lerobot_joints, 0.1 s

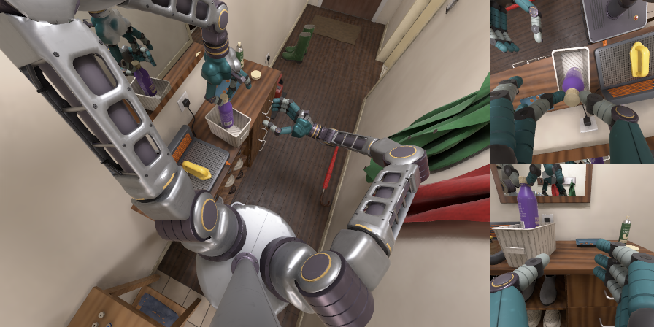R joints 23 87 23 72 51 61 -58, 726 185 87, 0 100 0, 100 0 0, 107, tips 0 -69 232, 37 66 234, 0 66 234, -37 67 235. L joints 22 12 11 115 -29 51 -9, 556 377 312, 2 0 -100, -96 28 -2, 29, tips 0 30 231, 37 -125 232, 0 -27 234, -37 -124 232. Torso joints 230. Camera 30 26 1020, 35 17 -92, 43 -91 0
{"right_j1.pos": 22.8, "right_j2.pos": 87.1, "right_j3.pos": 22.5, "right_j4.pos": 71.9, "right_j5.pos": 50.7, "right_j6.pos": 61.2, "right_j7.pos": -57.9, "right_grip.pos": 53, "right_thumb_x.pos": 0.0, "right_thumb_y.pos": -69.3, "right_thumb_z.pos": 232.1, "right_index_x.pos": 36.8, "right_index_y.pos": 66.3, "right_index_z.pos": 234.2, "right_middle_x.pos": 0.0, "right_middle_y.pos": 66.5, "right_middle_z.pos": 234.3, "right_ring_x.pos": -36.8, "right_ring_y.pos": 66.6, "right_ring_z.pos": 234.8, "left_j1.pos": 21.7, "left_j2.pos": 12.4, "left_j3.pos": 11.3, "left_j4.pos": 114.6, "left_j5.pos": -28.7, "left_j6.pos": 51.3, "left_j7.pos": -9.3, "left_grip.pos": 14, "left_thumb_x.pos": 0.0, "left_thumb_y.pos": 29.8, "left_thumb_z.pos": 230.9, "left_index_x.pos": 36.8, "left_index_y.pos": -124.6, "left_index_z.pos": 232.4, "left_middle_x.pos": 0.0, "left_middle_y.pos": -27.4, "left_middle_z.pos": 233.9, "left_ring_x.pos": -36.8, "left_ring_y.pos": -124.3, "left_ring_z.pos": 232.2, "t1.pos": 230.1}

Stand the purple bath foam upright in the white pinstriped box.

{"right_j1.pos": 22.7, "right_j2.pos": 87.1, "right_j3.pos": 22.5, "right_j4.pos": 71.9, "right_j5.pos": 50.7, "right_j6.pos": 61.3, "right_j7.pos": -57.8, "right_grip.pos": 54, "right_thumb_x.pos": 0.0, "right_thumb_y.pos": -69.8, "right_thumb_z.pos": 232.1, "right_index_x.pos": 36.9, "right_index_y.pos": 66.7, "right_index_z.pos": 234.2, "right_middle_x.pos": 0.0, "right_middle_y.pos": 66.7, "right_middle_z.pos": 234.3, "right_ring_x.pos": -36.9, "right_ring_y.pos": 67.1, "right_ring_z.pos": 234.8, "left_j1.pos": 23.7, "left_j2.pos": 14.0, "left_j3.pos": 12.8, "left_j4.pos": 116.0, "left_j5.pos": -30.8, "left_j6.pos": 48.4, "left_j7.pos": -7.6, "left_grip.pos": 7, "left_thumb_x.pos": 0.0, "left_thumb_y.pos": 8.5, "left_thumb_z.pos": 222.4, "left_index_x.pos": 36.9, "left_index_y.pos": -124.1, "left_index_z.pos": 232.5, "left_middle_x.pos": 0.0, "left_middle_y.pos": 6.5, "left_middle_z.pos": 219.1, "left_ring_x.pos": -36.9, "left_ring_y.pos": -124.2, "left_ring_z.pos": 232.3, "t1.pos": 229.9}
